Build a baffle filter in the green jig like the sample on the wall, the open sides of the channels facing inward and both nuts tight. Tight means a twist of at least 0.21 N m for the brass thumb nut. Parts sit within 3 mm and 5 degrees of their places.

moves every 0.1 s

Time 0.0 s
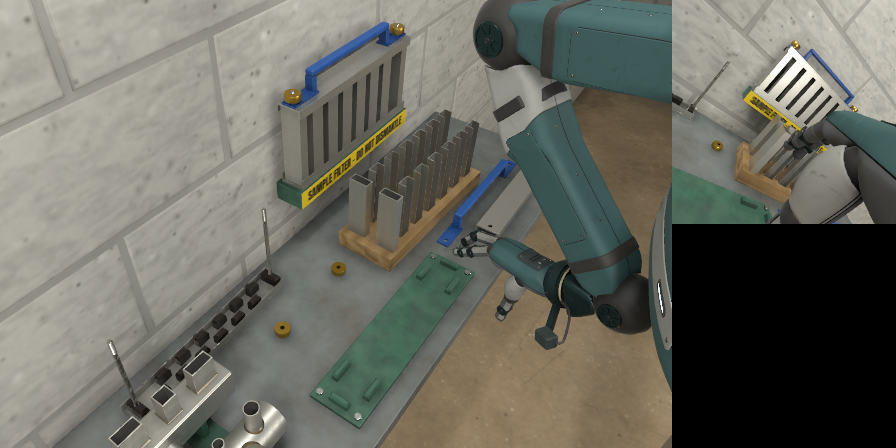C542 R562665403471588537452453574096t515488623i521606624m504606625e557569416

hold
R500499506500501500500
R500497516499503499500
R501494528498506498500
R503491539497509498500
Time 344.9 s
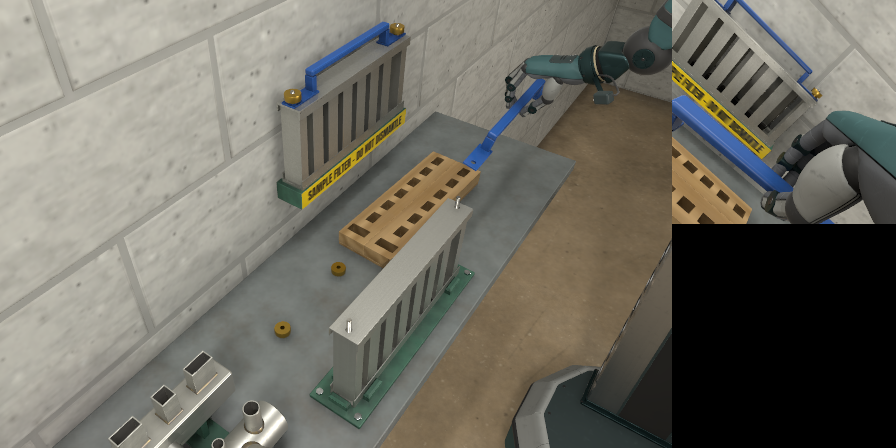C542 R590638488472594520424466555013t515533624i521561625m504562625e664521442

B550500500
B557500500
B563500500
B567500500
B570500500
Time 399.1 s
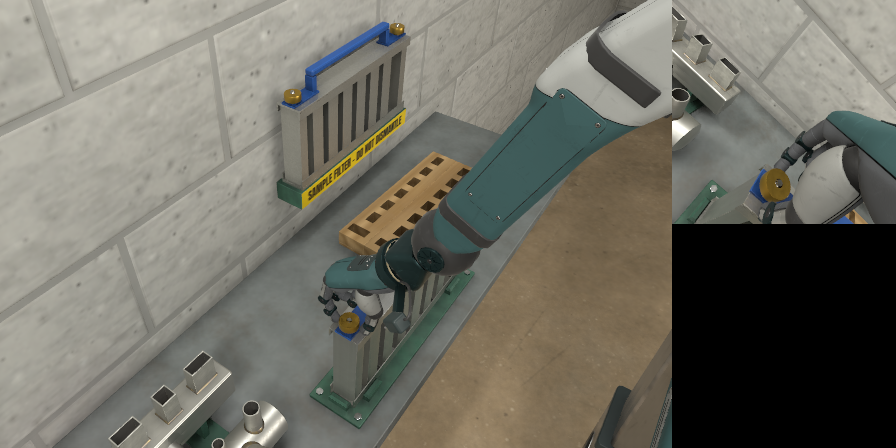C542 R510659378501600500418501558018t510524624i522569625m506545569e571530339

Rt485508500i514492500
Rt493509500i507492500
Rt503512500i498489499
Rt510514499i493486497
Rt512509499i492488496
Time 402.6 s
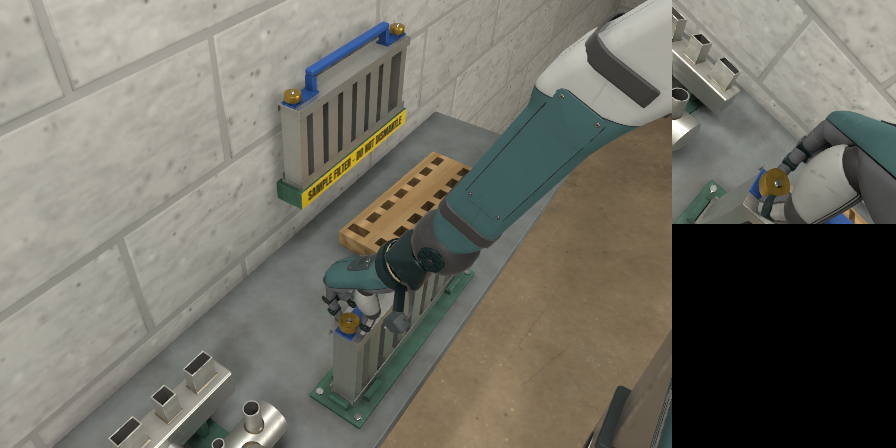C542 R510659378501600500418500558014t516527625i515567626m506545569e571530339

Rt500496499
Rt495497499i505502499
Rt487501500i511499500
Rt483506500i515495500
Rt486508500i513493500
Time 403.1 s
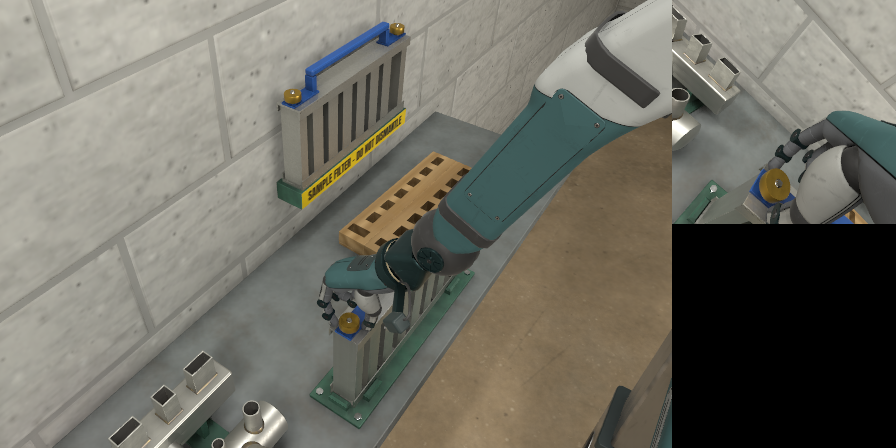C542 R510659378501600500418501558013t502527625i529567626m506545569e571530339

Rt496509500i505491499
Rt505512499i496488497
Rt511514498i492486496
Rt512509499i493489497
hold
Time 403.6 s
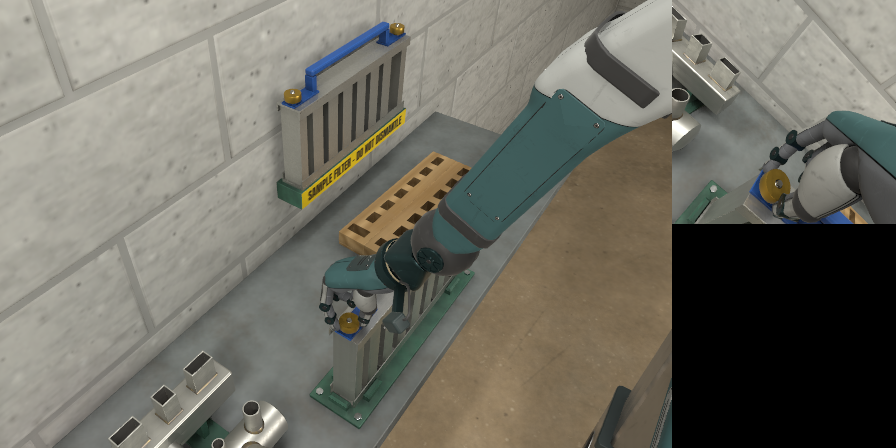C542 R509659378501600500419501558003t502535624i529561625m506545569e571530339

Rt512508499i494489496
Rt512509498i493489496
Rt513509497i492489495
Rt514511496i492488495
Rt514512496i493487495
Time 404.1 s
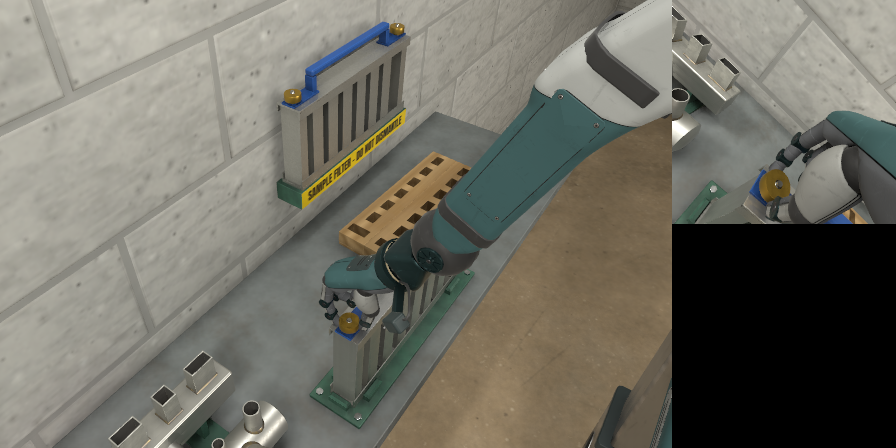C542 R509659378501600500418500558011t509529625i522565626m506545569e571530339

R501500500t512514495i494486495
Rt510516495
Rt504501500i497500500
Rt502498500i499503500
Rt502496500i500504500
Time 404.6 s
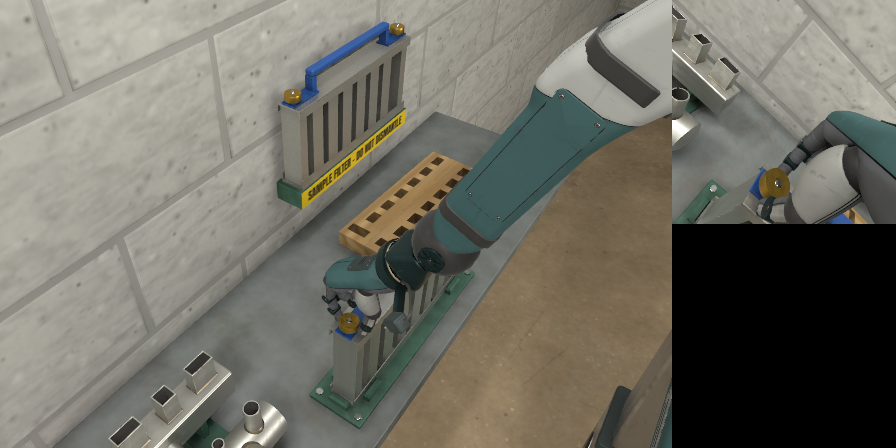C542 R510659378501600500418500558015t516527625i515568626m506545569e571530339

Rt498497499i502503499
Rt491500500i509500500
R500500500t484504500i514496500
Rt484508500i515492500
Rt491509499i508492499
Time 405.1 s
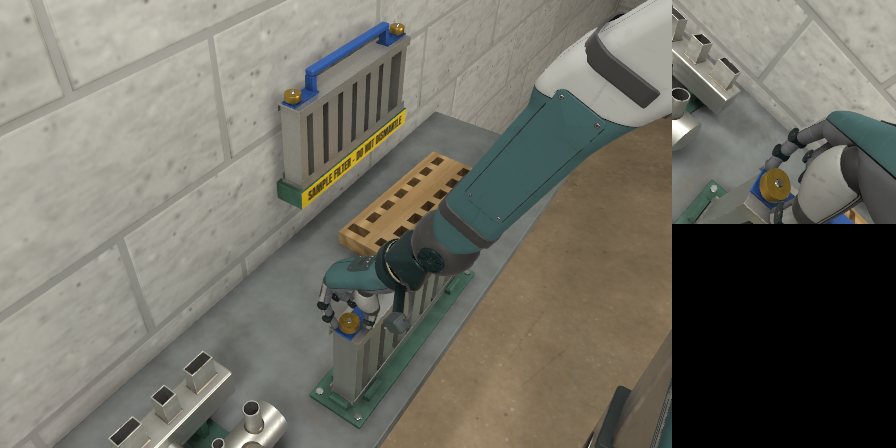C542 R510659378501600500418501558011t499529625i531565625m506545569e571530339

Rt502511499i500490498
Rt509513499i493487497
Rt511513498i492485496
Rt512508500i493488497
Rt512508499
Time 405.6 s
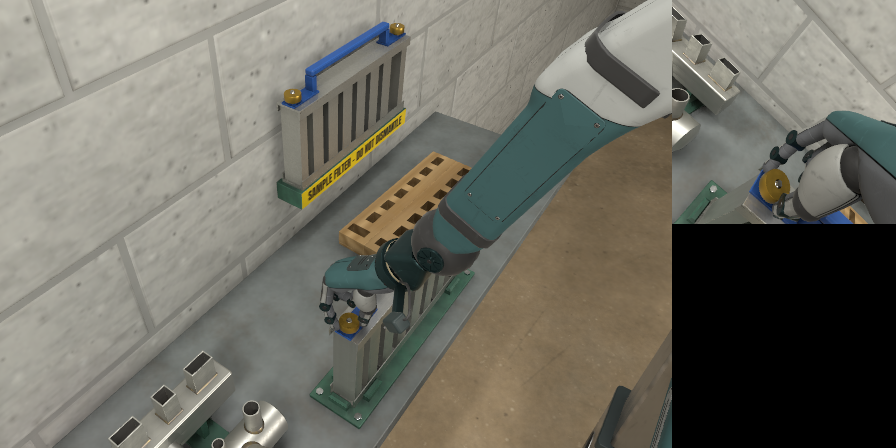C542 R509659378501600500419500558004t502534625i530562626m506545569e571530339

Rt513508498i493488495
Rt513509497i492488495
Rt514510497i492488495
Rt514511496i492487495
Rt514513496i494486495
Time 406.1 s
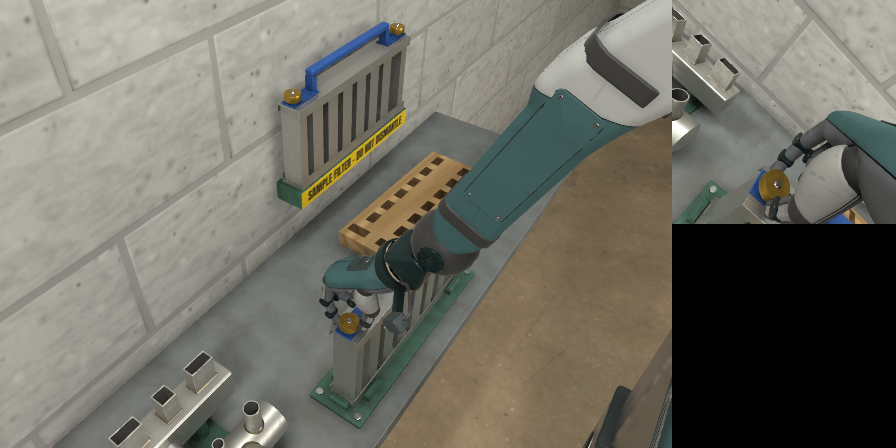C542 R509659378500600500419500558011t510529625i520566626m506545569e571530339

Ri496485495
hold
Rt502498500i498501500
Rt501495500i499504500
Rt499495499
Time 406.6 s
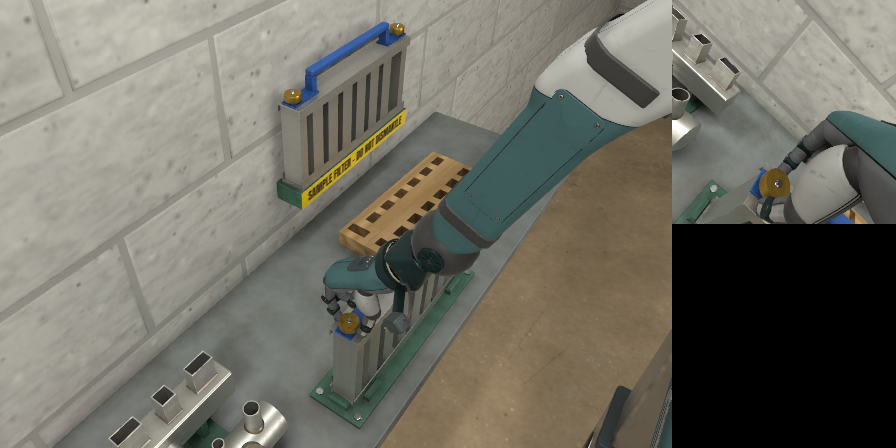C542 R510659378501600500418501558016t517526625i515569626m506545569e571530339

Rt494498499i506502499
Rt487502500i513498500
Rt484507500i516494500
Rt488509500i512492500
Rt497510500i503490499
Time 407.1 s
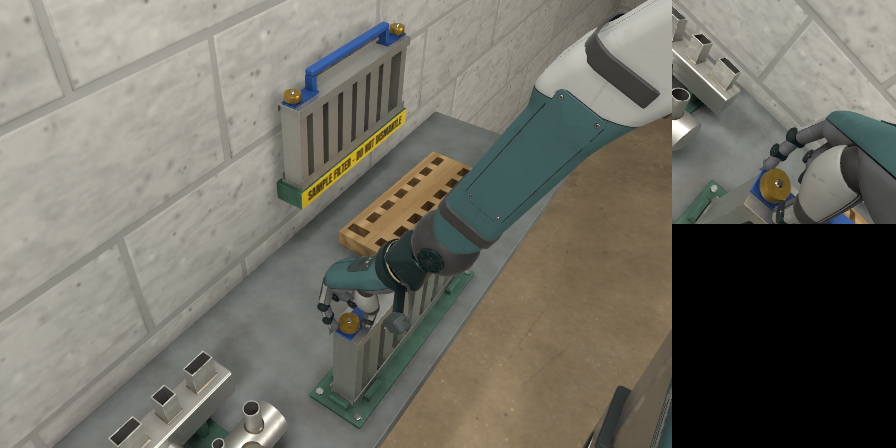C542 R510659378501600500418501558008t499531624i532563625m506545569e571530339

Rt506512499i495488497
Rt511514498i492486496
Rt512508499i493489496
hold
Rt512507498i493489496
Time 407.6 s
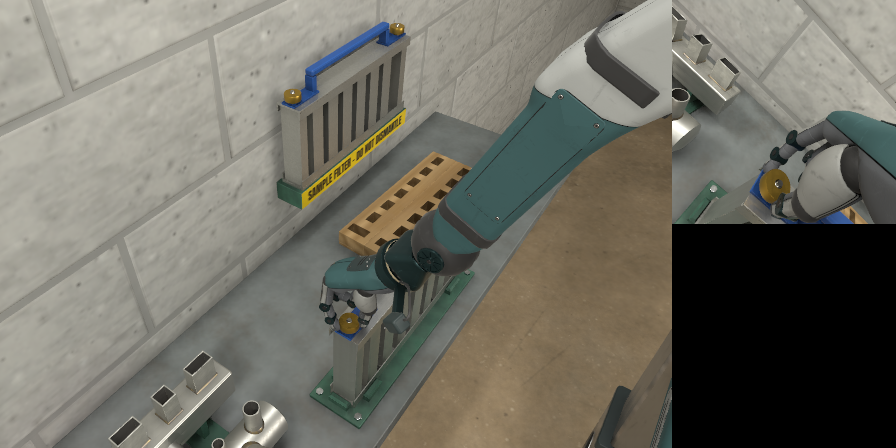C542 R509659378501600500418500558004t504534625i529561625m506545569e571530339

Rt512509498i492489496
Rt512510497
Rt513511496i493488495
Rt513513495i494487495
Ri494486495
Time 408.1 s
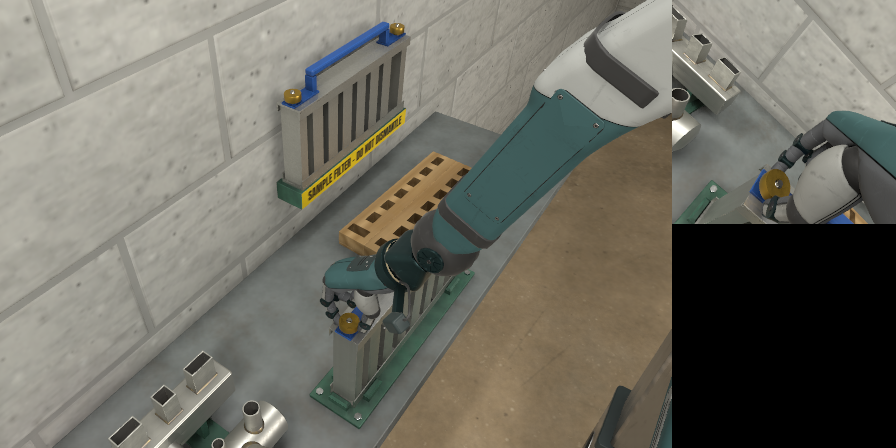C542 R509659378501600500418500558011t513529625i519565626m506545569e571530339

Rt509515495
Rt503499500i497501500
Rt502497500i499504500
Rt501496500i500504500
Rt496497500i504503500
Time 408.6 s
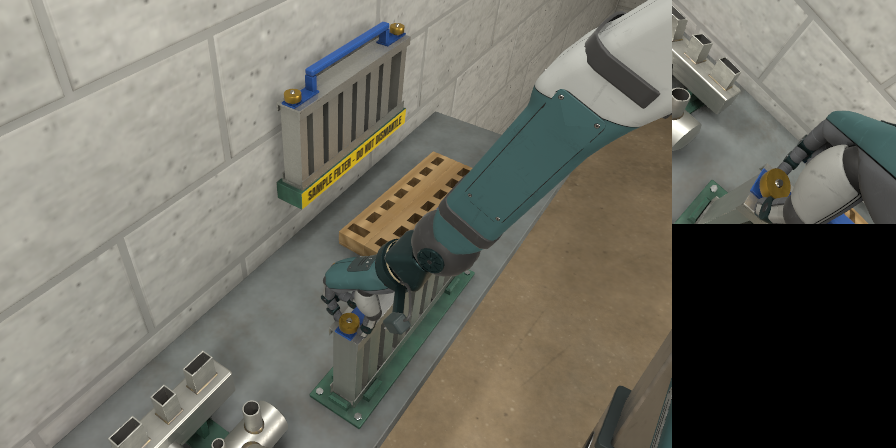C542 R510659378501600500418501558017t517525625i515569625m506545569e571530339

Rt488500500i510499500
Rt484505500i515495500
Rt485508500i514492500
Rt493509499i506492499
Rt503512499i498489498
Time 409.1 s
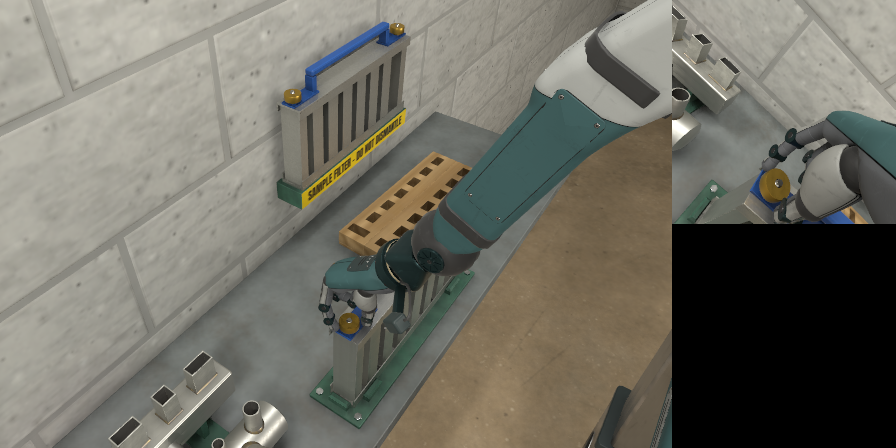C542 R510659378501600500418501558006t499533625i532562625m506545569e571530339

Rt510514498i492486496
Rt513509499
hold
Rt512508499i494489496
Rt512508498i493489496
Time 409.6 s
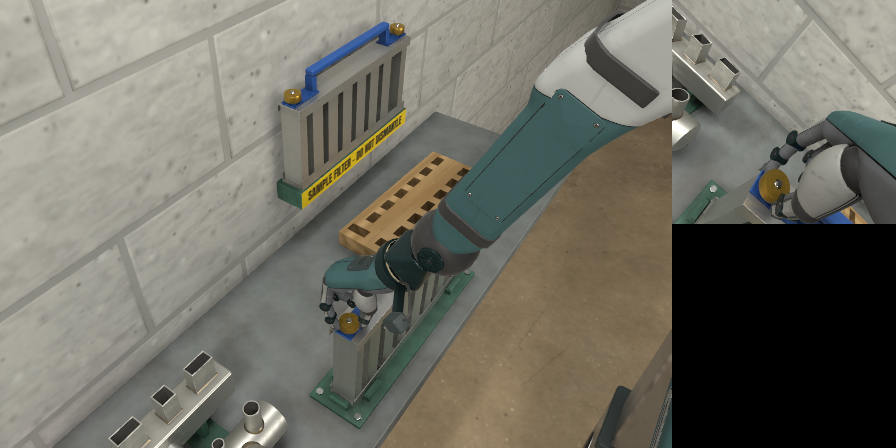C542 R509659378501600500418500558005t503534625i529562626m506545569e571530339

Rt513509497i492489495
Rt514510496i492488495
Rt514512496i493487495
R501500500i494486495
Rt511515495
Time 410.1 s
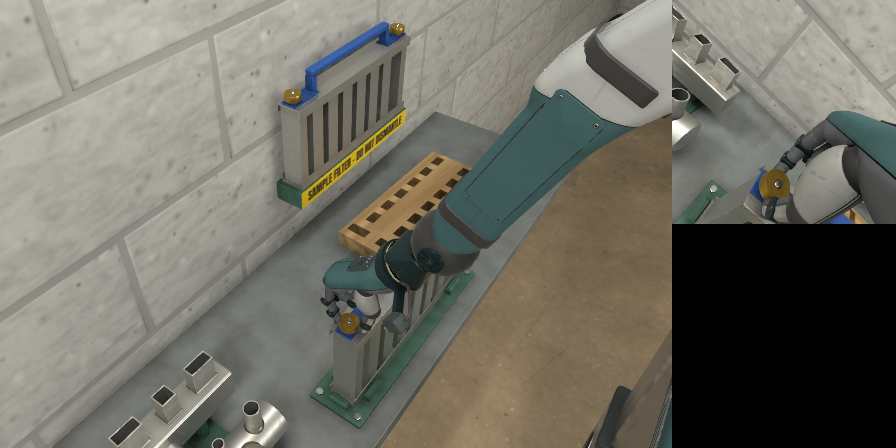C542 R509659378501600500418500558012t513528625i517566626m506545569e571530339

Rt506500500i497500500
Rt503498500i498502500
Rt502496500i499504500
Rt499497499i501503499
Rt492499499i508501499
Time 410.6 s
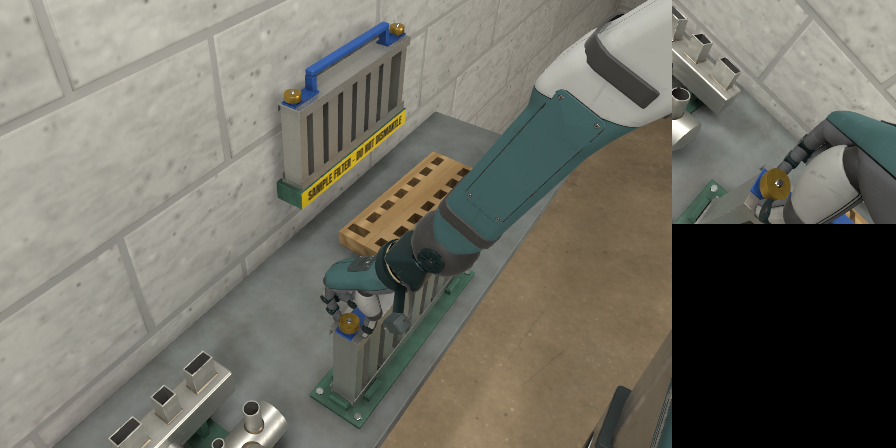C542 R510659378501600500418501558018t516524624i516570625m506545569e571530339

Rt485503500i514497500
Rt483507500i515493500
Rt490509500i510491500
Rt499511500i501490499
Rt508513499i494487497
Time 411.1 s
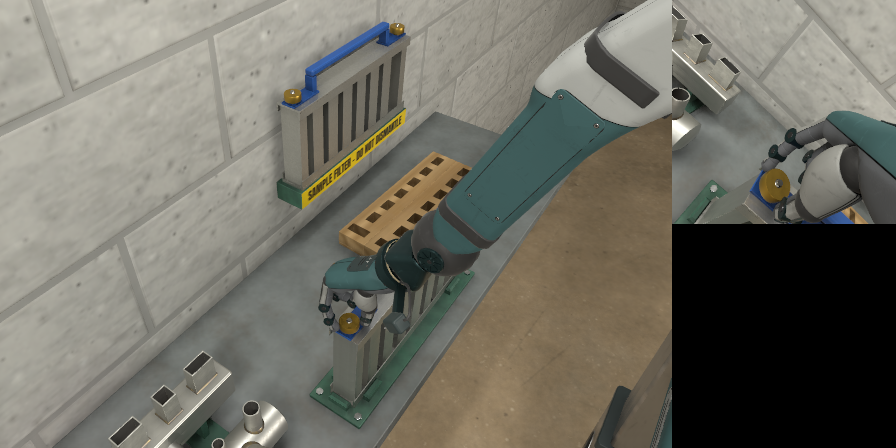C542 R509659378501600500418501558004t500534625i532561625m506545569e571530339

Rt511514498i491485496
Rt512508499i493488496
Rt512507499i493488496
Rt513507498i493488495
Rt513509497i492488495
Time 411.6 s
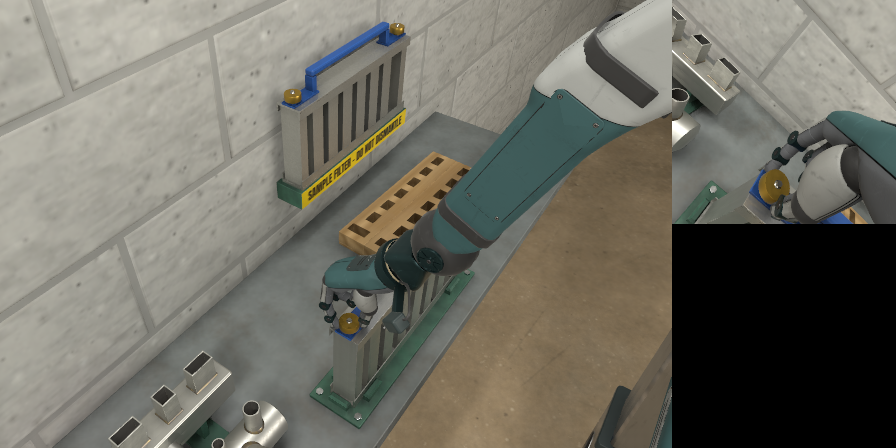C542 R509659378500600500419500558006t504533624i527563626m506545569e571530339

Rt514510497i493488495
Rt513512496i493487495
Rt512513496i494486495
Rt511514495
hold
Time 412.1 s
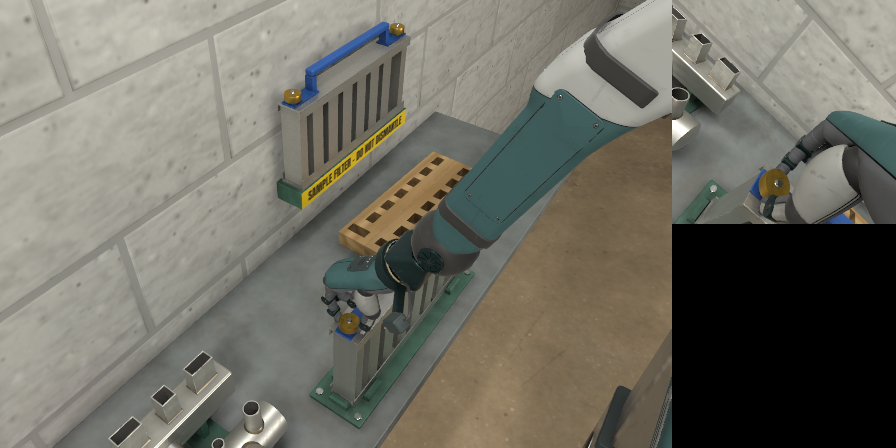C542 R510659378501600500418500558012t515529625i516566625m506545569e571530339

Rt502499500i498501500
Rt501496500i498504500
Rt500495500i499504500
R500500500t495497500i505502500
Rt488501500i512498500
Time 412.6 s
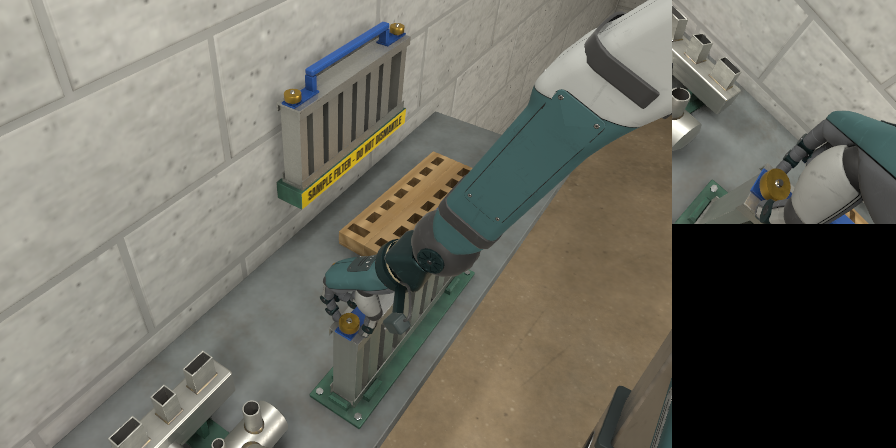C542 R510659378501600500418501558018t514524625i518570626m506545569e571530339

Rt484506500i516494500
Rt486508500i513492500
Rt495509500i505491499
Rt505512499i496488497
Rt511514498i492486496
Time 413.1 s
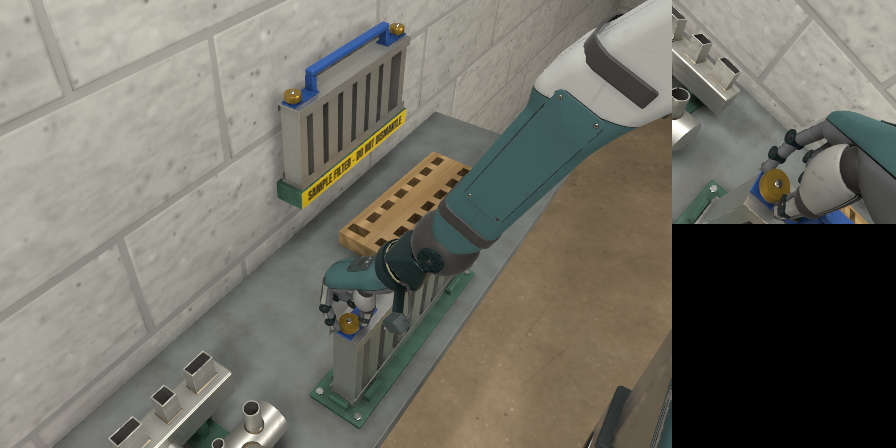C542 R509659378501600500418501558002t501535625i531560625m506545569e571530339

Rt512508499i493489497
Ri493490496
Rt512508499i493490496
Rt512509497i493489495
Rt512510496i493489495
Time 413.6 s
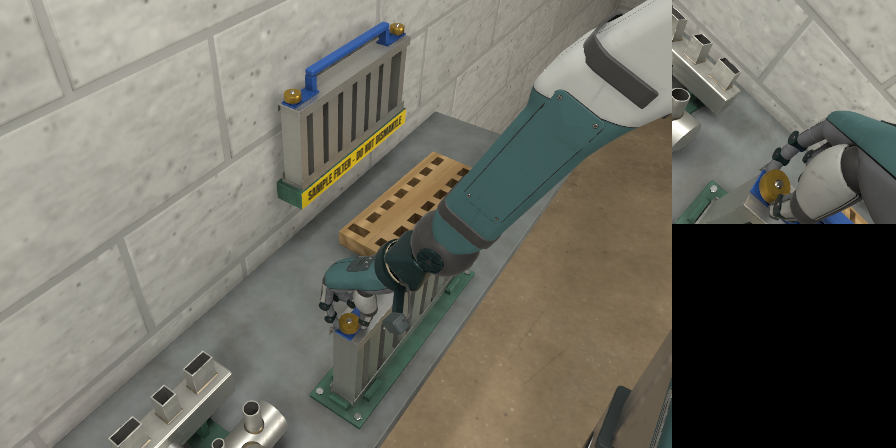C542 R509659378501600500418500558006t505533625i527562626m506545569e571530339

Rt513511496i493488495
Rt512512496i493487495
Rt511514496i494486496
Rt510515495i497486496
Rt504500500i497500500
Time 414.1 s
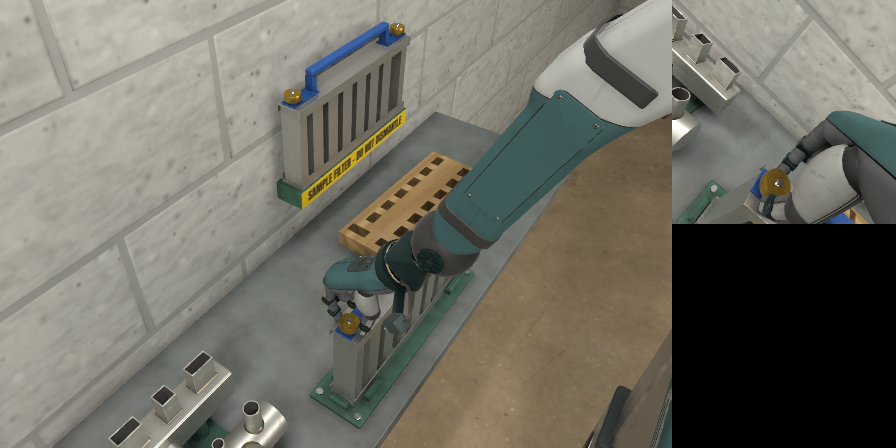C542 R510659378501600500418500558012t516528625i515566626m506545569e570530339

Rt502497500i499503500
Rt501496500i499504500
Rt497497499i502503499
Rt490499499i509500499
Rt484504500i514496500
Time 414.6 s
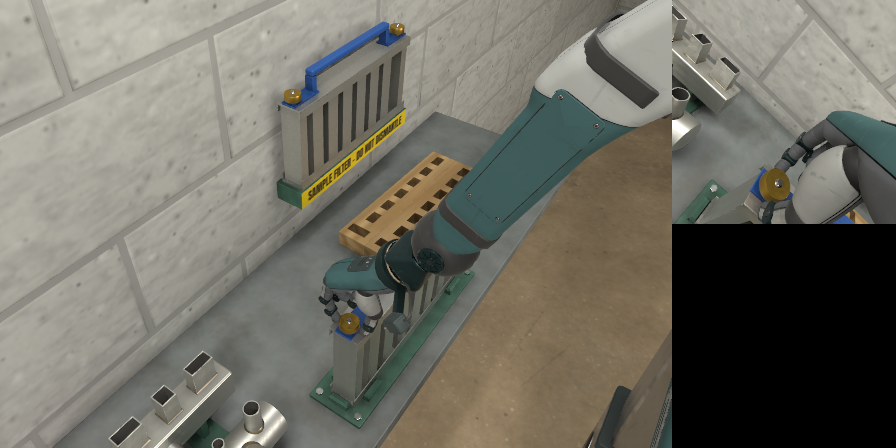C542 R510659378501600500418501558018t513524624i518570625m506545569e571530339

Rt484507500i514493500
Rt491509500i508492500
Rt502511499i500490498
Rt509514499i494487497
Rt511513498i492486496
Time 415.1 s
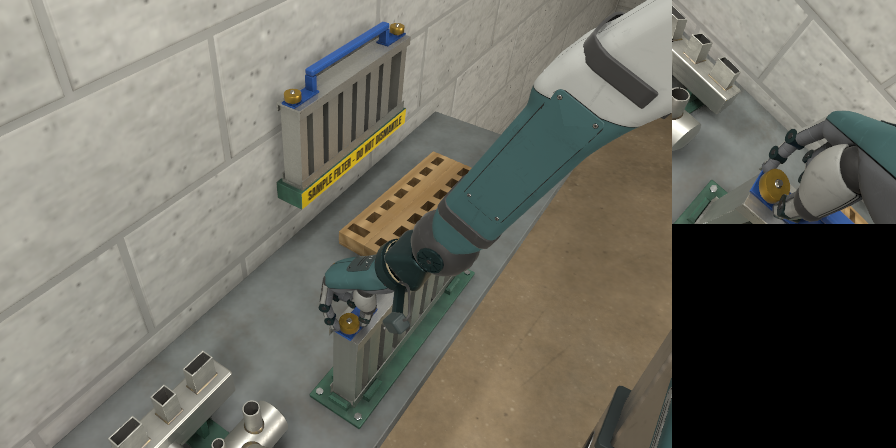C542 R509659378501600500419501558002t501535624i530561625m506545569e571530339

Rt511508499i493489497
Rt512508499
Rt512508498i493489495
Rt513509497i493489495
Rt513510496i492488495
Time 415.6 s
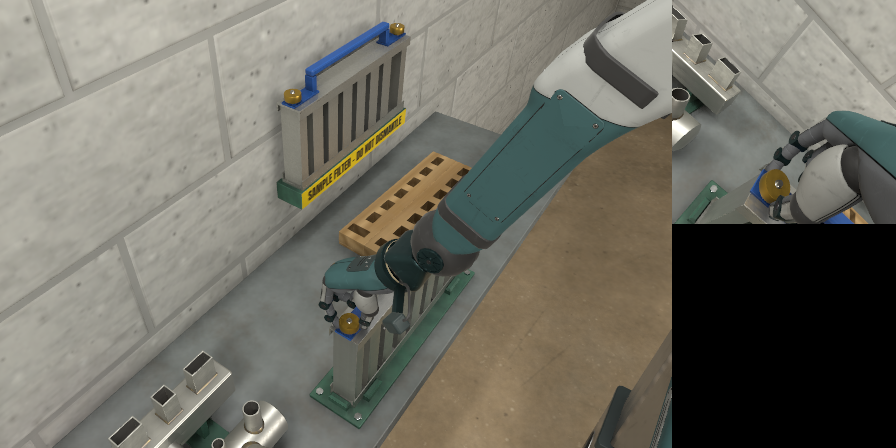C542 R509659378501600500418500558008t505531624i525564625m506545569e571530339

Rt514512496i493488495
Rt513513496i494487496
Rt511515496
Rt509516495i499485496
Rt503498500i498501500
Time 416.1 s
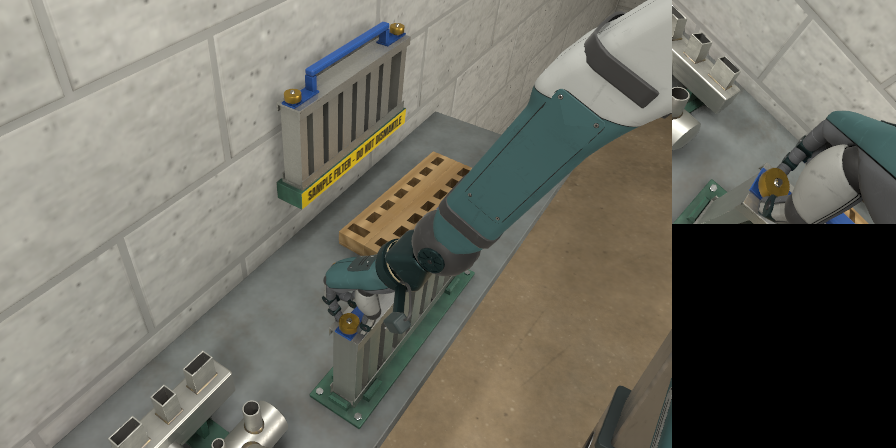C542 R510659378501600500419500558012t515528625i515567626m506545569e571530339

Rt503495500i499504500
Rt500496500
Rt494498499i506502499
R500500500t487502500i513498500
Rt484507500i516493500
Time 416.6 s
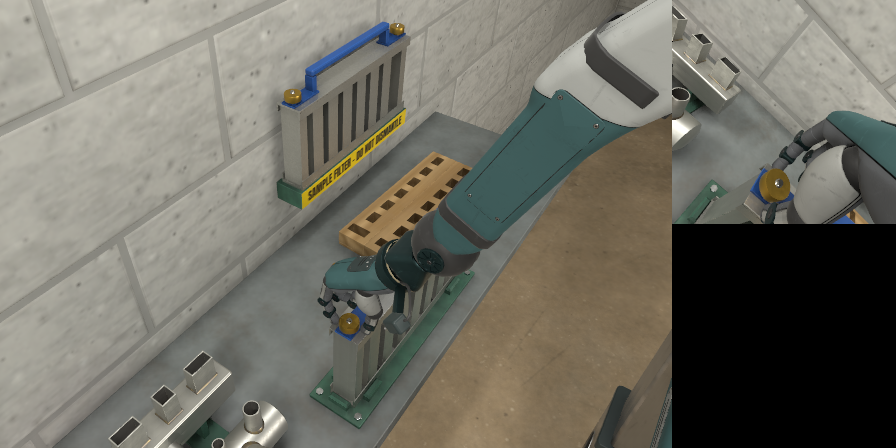C542 R510659378501600500418501558017t507525625i525569626m506545569e571530339

Rt488509500i511492500
Rt497510500i503490499
Rt506512499i495488497
Rt511514498i492485496
Rt512508499i492488496
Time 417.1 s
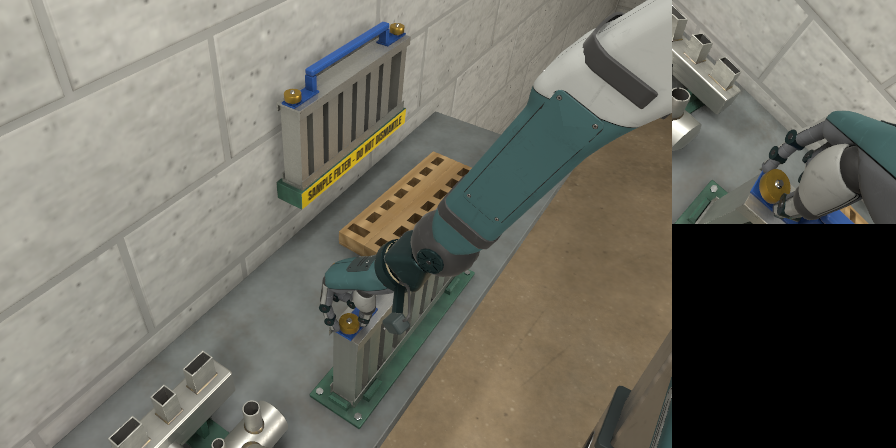C542 R509659378501600500419500558002t501536624i531561626m506545569e570530339

hold
Rt513508498i493489495
Ri493488495
Rt512511496i492488495
Rt512511496i492487495
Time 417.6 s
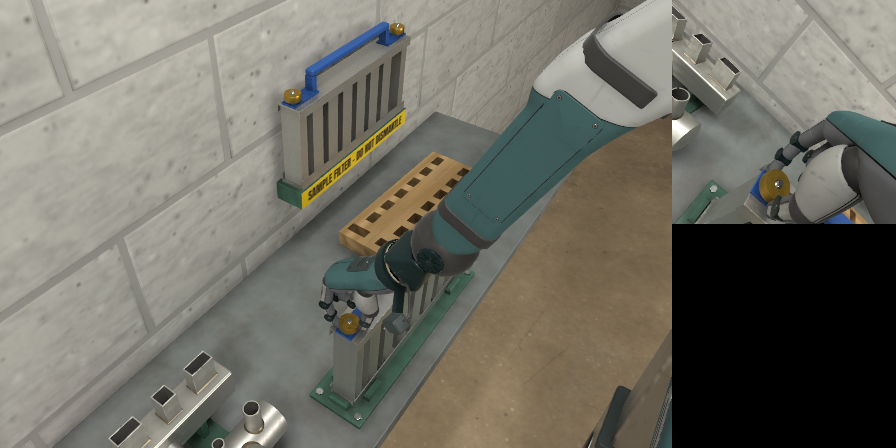C542 R509659378501600500418500558009t508530625i523565626m506545569e570530339

Rt512513495i493486495
Rt511514495
hold
Rt502499500i498500500
Rt501496500i498503500
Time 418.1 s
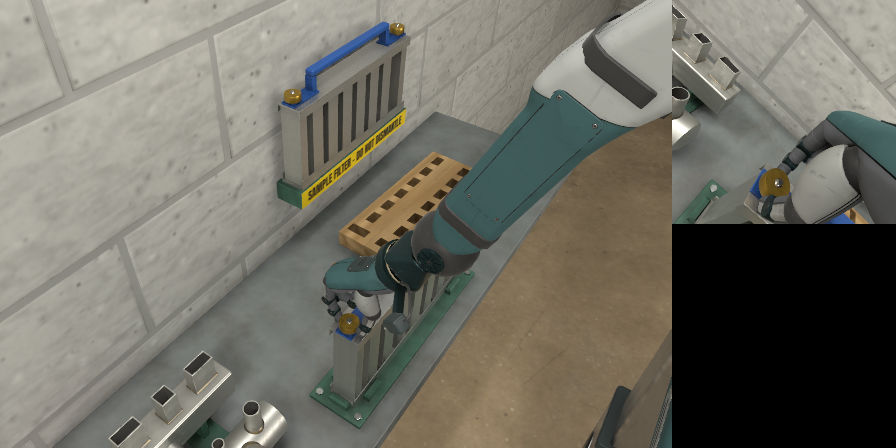C542 R510659378501600500418500558014t516527625i515567626m506545569e570530339

Rt501496500i499504500
Rt496497500i503502500
Rt489500500i510499500
Rt484505500i515495500
Rt485508500i514493500
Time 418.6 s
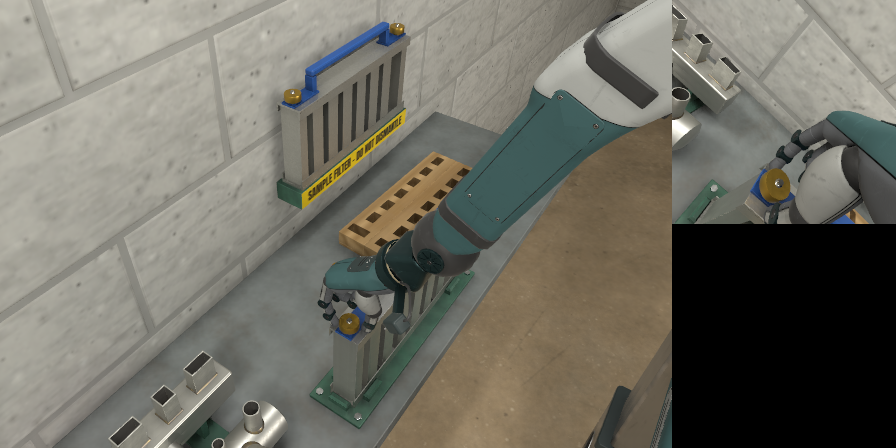C542 R510659378501600500418501558014t503527625i527567626m506545569e570530339

Rt493509500i507492499
Rt503512499i498489498
Rt510514498i493486496
Rt513509499
Ri493489496
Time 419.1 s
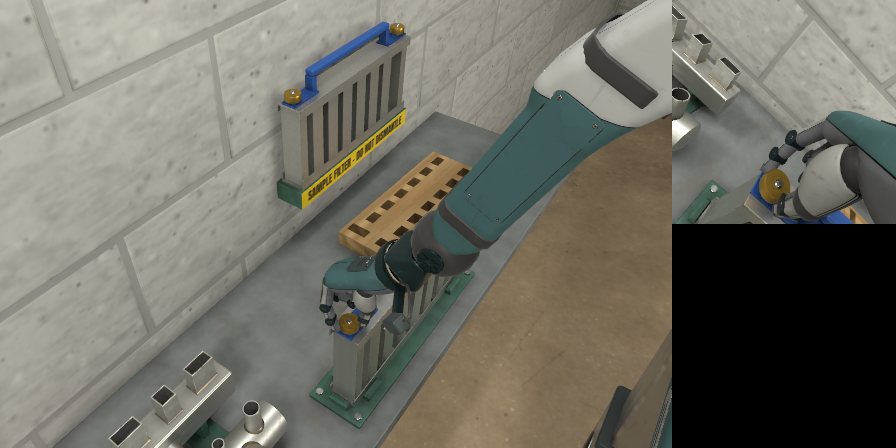C542 R509659378501600500419500558002t502536624i530560625m506545569e570530339

Rt512507499
Rt512508498i493489496
Rt512509497i492489495
Rt513510496i492489495
Rt513512496i493488495
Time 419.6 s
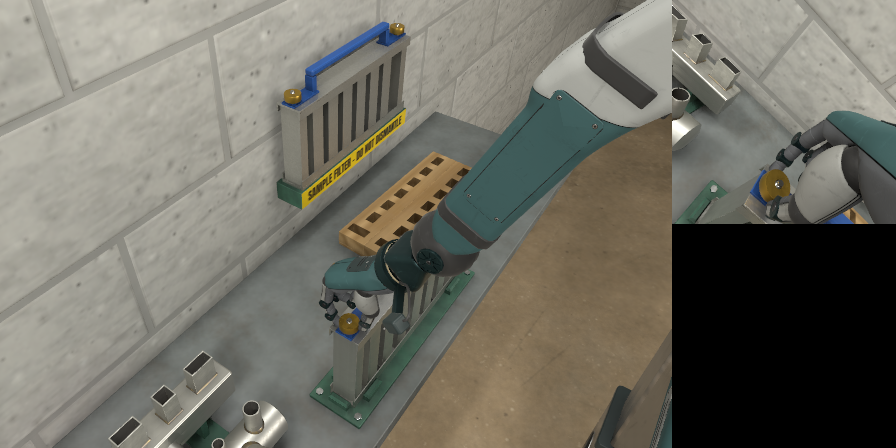C542 R509659378501600500418500558009t508530625i523564626m506545569e570530339

Rt512514495i495486495
Ri497486496
Rt505500500i497500500
Rt503498500i498502500
Rt502495500i499504500
